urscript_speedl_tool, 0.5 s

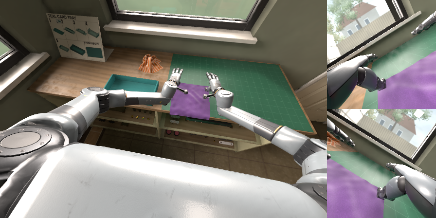R 298 583 505, -8 89 45, 16 -43 89, 83, tips 19 44 120, 33 141 100, 6 146 108, -21 139 103. L 107 584 553, 22 89 39, -15 43 -89, 81, tips 19 -44 120, 33 -138 102, 6 -147 107, -21 -139 102. Base. Head 10 60. Camera 1417, 0 87 50, 100 0 0

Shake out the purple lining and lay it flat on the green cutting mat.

speedl(in_tool([0.004, -0.034, -0.043, -0.05, -0.01, -0.01]), a=5) # right
rq_move(34) # right
set_thumb([0.000, 0.000, 0.000]) # right
set_index([0.000, 0.000, 0.000]) # right
set_middle([0.000, 0.000, 0.000]) # right
set_ring([0.000, 0.000, 0.000]) # right
speedl(in_tool([0.006, 0.038, -0.044, 0.05, 0.01, 0.00]), a=5) # left
rq_move(37) # left
set_thumb([0.000, 0.000, 0.000]) # left
set_index([0.000, 0.000, 0.000]) # left
set_middle([0.000, 0.000, 0.000]) # left
set_ring([0.000, 0.000, 0.000]) # left
set_base([0.000, 0.000, 0.000])
set_head([0.00, 0.00])
